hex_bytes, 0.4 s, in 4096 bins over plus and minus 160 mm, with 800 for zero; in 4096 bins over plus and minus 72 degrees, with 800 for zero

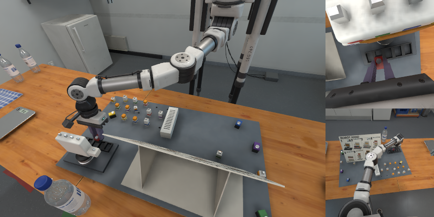R -314 503 373, -6 99 -16, -96 -1 28, 20. Base. Camera 591, -5 70 72, 100 8 0

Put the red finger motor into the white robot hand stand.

7F37FA841800800800FEF800800800
